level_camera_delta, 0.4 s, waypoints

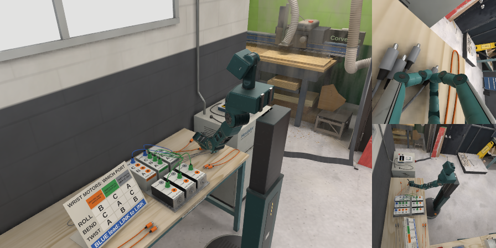R 202 1226 1827, 76 61 20, 52 -40 -75, 1, tips 0 -13 150, 0 0 144, -12 7 150. Base. Camera 1252, -1 48 88, 100 2 0

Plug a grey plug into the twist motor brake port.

R500492500500500500499t499510496i504502503m511489492 B500500500
